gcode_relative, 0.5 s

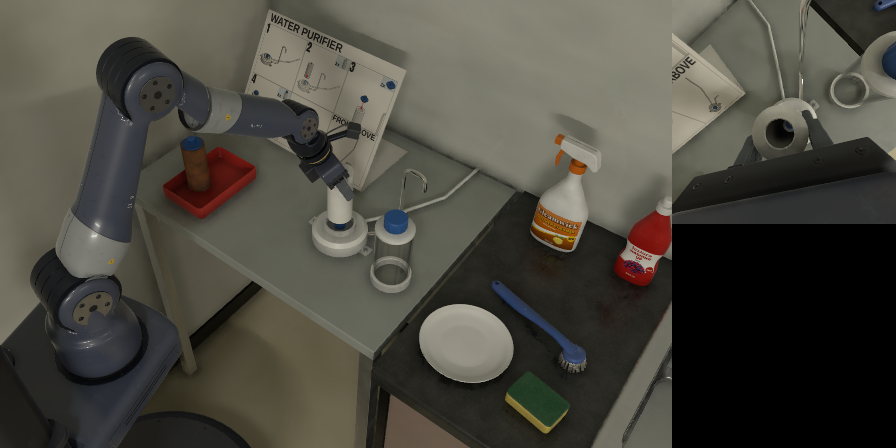R 545 -265 155, 35 -28 -89, -63 -78 0, 52. Camera -407 -650 1109, 64 27 -72, 39 -92 1

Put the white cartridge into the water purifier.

G91 G1 X-0.5 Y0.4 Z-5.5 A0.0 B0.0 C0.5 S42.6
